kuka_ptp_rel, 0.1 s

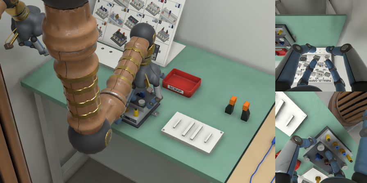R joints -16 -1 -6 101 0 -100 -76, 496 -64 77, 0 1 -100, -14 99 1, 47, tips 0 -33 179, 146 0 157, 0 34 178, -146 0 157. L joints 9 -37 3 144 3 -79 -48, 380 304 221, 46 6 -88, -72 61 -33, 50, tips 0 35 179, 35 0 179, 0 -35 179, -34 0 179. Torso joints 645. Base. Camera -348 -800 1102, 56 50 -66, 67 -74 0

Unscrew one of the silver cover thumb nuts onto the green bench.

R: PTP_REL {A1 0.00, A2 0.03, A3 0.00, A4 0.24, A5 0.00, A6 -0.28, A7 0.00}
R: GRIP(46.6)
L: GRIP(49.1)
